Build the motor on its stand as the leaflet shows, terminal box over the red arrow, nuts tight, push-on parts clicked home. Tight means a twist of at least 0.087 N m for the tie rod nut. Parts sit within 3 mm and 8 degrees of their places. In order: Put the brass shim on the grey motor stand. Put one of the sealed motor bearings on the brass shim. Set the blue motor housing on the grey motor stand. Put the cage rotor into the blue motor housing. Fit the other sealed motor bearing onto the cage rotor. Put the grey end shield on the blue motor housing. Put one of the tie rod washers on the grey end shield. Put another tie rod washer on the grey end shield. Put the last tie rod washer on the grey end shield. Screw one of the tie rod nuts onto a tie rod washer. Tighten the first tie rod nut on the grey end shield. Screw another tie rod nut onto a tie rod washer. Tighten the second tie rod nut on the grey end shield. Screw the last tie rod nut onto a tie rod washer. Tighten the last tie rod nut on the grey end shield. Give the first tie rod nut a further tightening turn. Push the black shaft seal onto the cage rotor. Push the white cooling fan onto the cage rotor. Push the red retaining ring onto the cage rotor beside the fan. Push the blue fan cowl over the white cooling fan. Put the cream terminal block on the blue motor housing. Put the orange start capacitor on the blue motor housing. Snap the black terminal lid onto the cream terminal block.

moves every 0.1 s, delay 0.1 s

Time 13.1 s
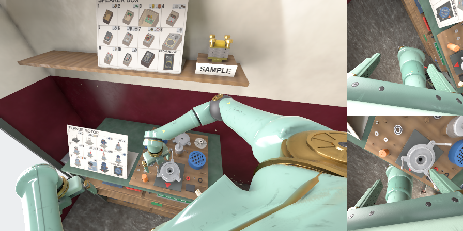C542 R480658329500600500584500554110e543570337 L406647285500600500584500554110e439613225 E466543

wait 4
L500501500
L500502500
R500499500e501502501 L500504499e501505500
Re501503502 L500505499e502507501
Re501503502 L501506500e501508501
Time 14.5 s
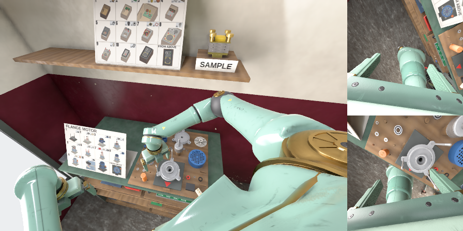C542 R480653329500600500584500554110e544567338 L406647285500600500584500554110e439613225 E466543

Re502505503 L500513500e501513501
Re502506503 L500514500e500515500
R500499500e502506504 L500514499e500516500
Re502507504 L500515499e501517500
Re502508503 L500517500e501517500
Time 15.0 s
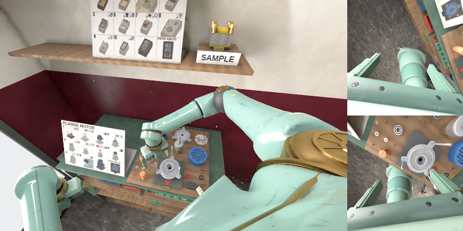C542 R480645328500600500584500554110e545562339 L406647284500600500584500554110e439613225 E466543

Re502508504 L500518500e500518501
Re502508504 L501518500e500519501
Re502509504 L500518500e501520501
Re502509504 L500519499e501520501
Re502509504 L500520499e500521500
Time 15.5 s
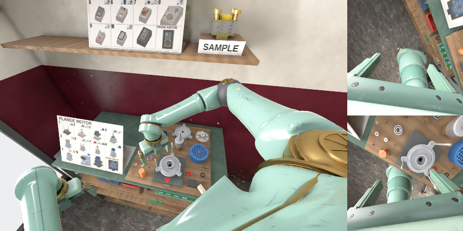C542 R480634328500600500584500554110e547556341 L407647284500600500584500554110e440614224 E466543

R500499500e502508504 L500521500e500521500
Re501509503 L500522500e499521500
Re501509503 L500522500e499521499
Re501509503 L500522499e499521499
Re501510503 L500522499e499521499
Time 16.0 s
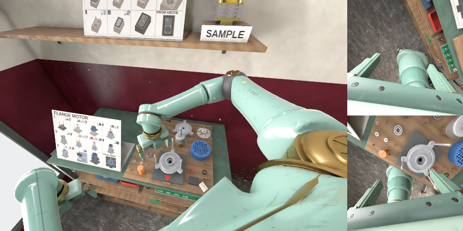C542 R481623327500600500584500554110e549550342 L407648283500600499584500554110e441614223 E466543

Re501509503 L501521500e499521499
Re501509503 L501521500e500521500
Re501510503 L500520500e500521501
Re500510503 L500520500e500521501
R500499500e500509503 L500520500e500521501
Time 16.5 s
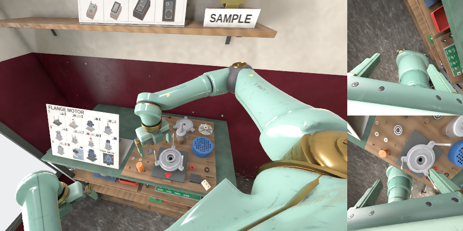C542 R482612325500600500584500554110e551544342 L408649281500600499584500554110e441615221 E466543

Re500509503 L500519499e501521501
Re500510503 L500519499e500521501
Re500510503 L500520500e498521500
R500500500e499510503 L500520500e497521499
Re499510503 L500519500e498521500
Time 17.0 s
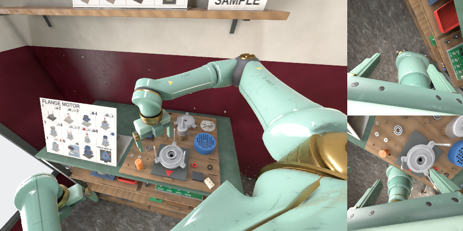C542 R483600323500600500584500554110e553538341 L410649279500600500584500554110e442615219 E466543

Re499510503 L500520499e500521501
Re499510503 L500520499e501521501
Re499510503 L501520500e501521501
Re499510503 L501519500e501521502
Re499510503 L500519500e502521503
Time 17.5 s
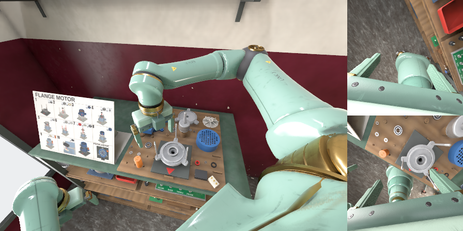C542 R485589320500600500584500554110e554532340 L411649276500600500584500554110e444616217 E466543

Re498510503 L500518500e501521502
Re498510503 L500517500e500521502
R501501500e498510503 L500517499e501521503
Re498510503 L500516499e503520504
Re498509502 L500514500e502517503
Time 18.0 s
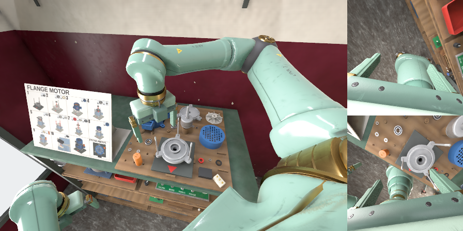C542 R487578317500600500584500554110e556527339 L414647273500600500584500554110e447616214 E466543

Re497507502 L500513500e501515502
Re497506502 L500513500e500514501
Re497506502 L500512499e500513501
Re498506502 L500510500e500511500
Re498505501 L501509500e498510500
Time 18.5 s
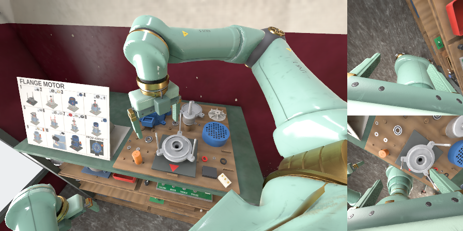C542 R489569314500600500584500554110e557522337 L415646270500600500584500554110e450616213 E466543

Re498504501 L501508500e497509499
R500501500 L500507499e498508499
L500506499e499506500
L500505500e500505500
L500503500e500503500
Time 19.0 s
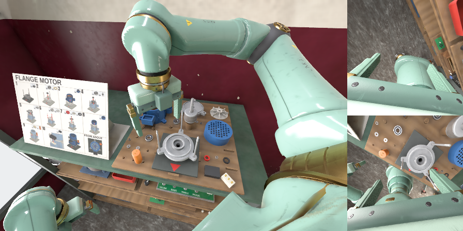C542 R490565313500600500584500554110e558520336 L416646269500600500584500554110e450617211 E466543

Le500502500
hold
hold
hold
R500491506500501500500
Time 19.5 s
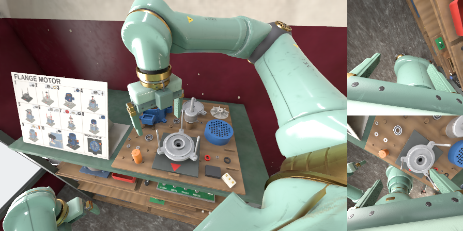C542 R490564313500600500584500554110e558520336 L417646269500600500584500554110e450617211 E466543

R501485514501503500500
R502495527502506500500
R503509540502508501500
R503516549502510501500
R504519554502511501460
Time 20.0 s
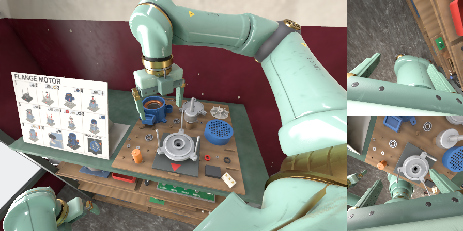C542 R492563327499600502589500545110e562519335 L417646269500600500584500554110e450617211 E466543

R504520556503511501460
R504521556503511501460
R504521557504512501475
R503521557504512501500
R503520557504511501500
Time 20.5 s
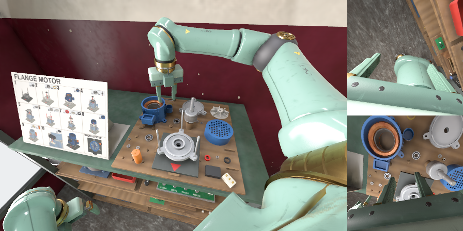C542 R494574358498600507597500524045e565525336 L417646269500600500584500554110e450617211 E466543

R504520557504511500500
R503520556503511500500
R503520554504511501500
R503520546504510501500
R502521536503507500500
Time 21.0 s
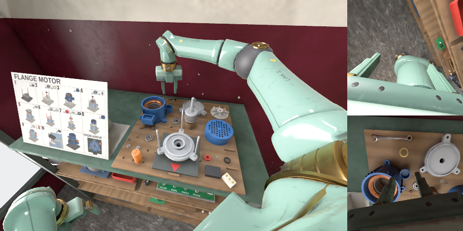C542 R497586389500599511600500503045e555531338 L417646269500600500584500554110e450617211 E466543

R501530525502505500500
R501540517502504500500
R501537512
R500526507502501500500
R499512503
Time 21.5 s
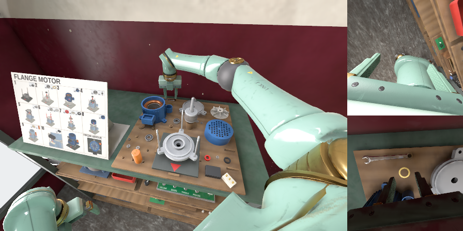C542 R498603400501599513600499496045e545541339 L417646268500600500584500554110e450617211 E466543

hold
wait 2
R500500499
hold
R500504500
R499511501
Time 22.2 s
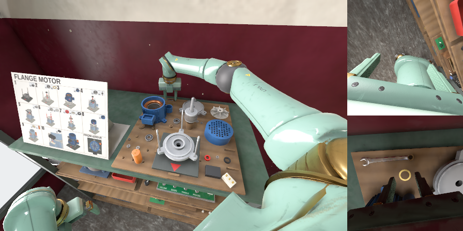C542 R498605401501599514600499495045e544543339 L417646269500600500584500554110e450617211 E466543

R498516502499500501500
R499518502
R500515501
R500510500
R500504500
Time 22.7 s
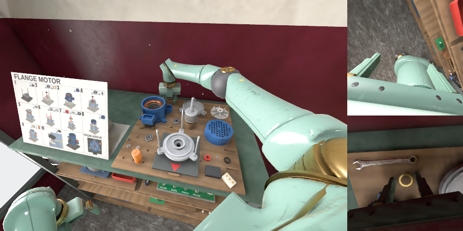C542 R497613402501599513600500495045e541547338 L417646269500600500584500554110e450617211 E466543

hold
hold
R500501500500500500483 L500500500
hold
hold
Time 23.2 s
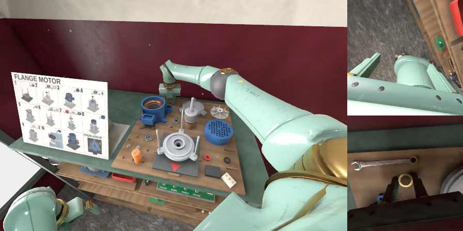C542 R497614402500599513600500495032e541548338 L417646269500600500584500554110e450617211 E466543

hold
R501499500501500500495
R501489499
R501476497500500500500
R501466488
R502463478
